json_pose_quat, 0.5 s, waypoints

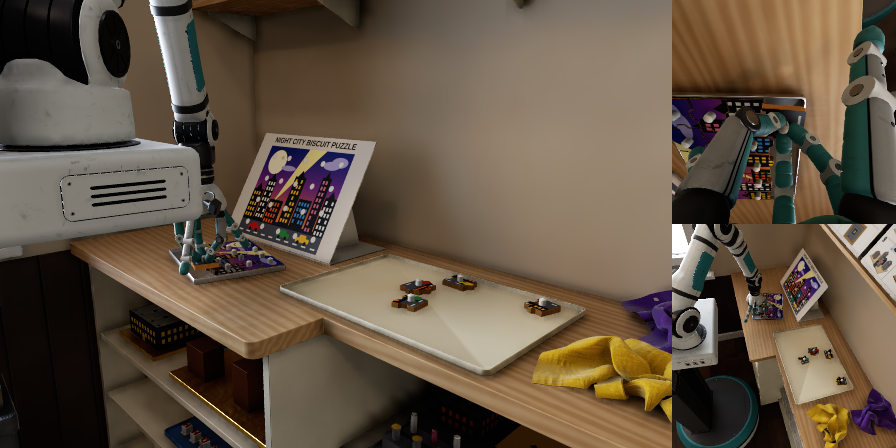R 363 353 54, 0 -1 -100, -45 89 -1, 7, tips 0 -12 146, 98 -32 141, 7 9 146, -7 9 145, -100 -32 140. Base. Camera -81 -649 371, 60 77 -23, 79 -62 0
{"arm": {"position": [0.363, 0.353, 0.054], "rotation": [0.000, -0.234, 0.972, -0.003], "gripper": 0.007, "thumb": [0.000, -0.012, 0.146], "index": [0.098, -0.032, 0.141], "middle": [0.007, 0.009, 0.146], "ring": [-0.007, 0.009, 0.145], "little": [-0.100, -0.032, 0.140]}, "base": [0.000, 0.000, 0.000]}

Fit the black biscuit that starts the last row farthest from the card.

{"arm": {"position": [0.364, 0.354, 0.043], "rotation": [0.001, -0.234, 0.972, 0.000], "gripper": 0.000, "thumb": [0.000, -0.002, 0.140], "index": [0.100, -0.032, 0.140], "middle": [0.001, 0.000, 0.140], "ring": [-0.002, 0.003, 0.141], "little": [-0.100, -0.033, 0.140]}}
